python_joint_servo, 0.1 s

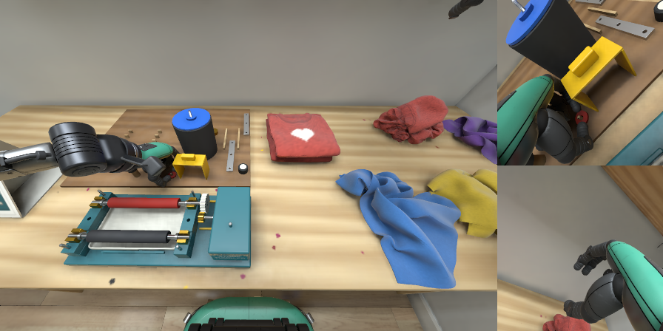R joints 96 67 -37 116 52 -87 43, 571 -322 353, 49 -9 -86, 85 -16 50, 48, tips 15 15 125, 24 78 126, 6 79 126, -10 40 66, -21 39 59. L joints 119 78 -113 134 55 -55 52, 476 212 5, 1 1 -100, -97 26 0, 8, tips 18 -30 106, 18 -62 108, 7 -44 68, -10 -40 61, -21 -41 54. Torso joints 141. Base. Head 0 34. Camera 201 0 372, 65 0 -76, 0 -100 0
right.servo_j([1.671, 1.165, -0.646, 2.018, 0.914, -1.525, 0.755])
right.gripper.move(0.048)
right.move_thumb(0.015, 0.015, 0.125)
right.move_index(0.024, 0.078, 0.126)
right.move_middle(0.006, 0.079, 0.126)
right.move_ring(-0.010, 0.040, 0.066)
right.move_little(-0.021, 0.039, 0.059)
left.servo_j([2.076, 1.368, -1.979, 2.343, 0.968, -0.962, 0.904])
left.gripper.move(0.008)
left.move_thumb(0.018, -0.030, 0.106)
left.move_index(0.018, -0.062, 0.108)
left.move_middle(0.007, -0.044, 0.068)
left.move_ring(-0.010, -0.040, 0.061)
left.move_little(-0.021, -0.041, 0.054)
torso.move(0.141)
base.move(0.000, 0.000, 0.000)
head.move(0.001, 0.600)

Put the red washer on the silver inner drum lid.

right.servo_j([1.672, 1.164, -0.646, 2.018, 0.914, -1.526, 0.754])
left.servo_j([2.076, 1.373, -1.977, 2.348, 0.974, -0.967, 0.906])
left.gripper.move(0.000)
left.move_thumb(0.018, -0.033, 0.105)
left.move_index(0.019, -0.056, 0.106)
left.move_middle(0.007, -0.044, 0.065)
left.move_ring(-0.010, -0.041, 0.059)
left.move_little(-0.021, -0.041, 0.052)
